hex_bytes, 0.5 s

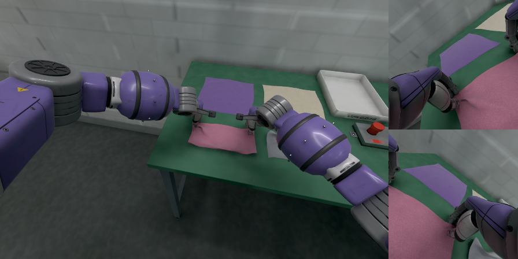R 214 518 434, 0 100 0, 20 0 98, 10, tips 15 35 124, 24 59 126, 6 60 125, -10 40 64. L 9 520 474, 0 100 0, -20 0 -98, 9, tips 16 -35 124, 25 -60 125, 7 -58 124, -10 -41 63. Base. Head 12 50. Camera 540, 0 77 64, 100 0 0

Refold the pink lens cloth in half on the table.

7FA8ED80B7B980F7FEC8F8028097FD7FD7FA7FF8007F580B80080080080571980485380A800C7E8088078027EA8147ED7F480E801800808819800800800800800
